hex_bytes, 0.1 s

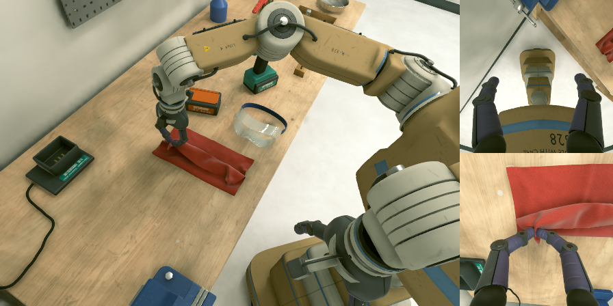R -109 651 478, -8 100 0, 86 7 -51, 0, tips 0 -10 145, 0 7 145. L 173 432 84, 0 100 0, -27 0 96, 126, tips 0 75 146, 0 -74 147. Camera 709, 7 82 56, 100 -9 0

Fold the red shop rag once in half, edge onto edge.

8567CF8368177FC7DBFFF800800800800800800800801800800800801000800800800800800800
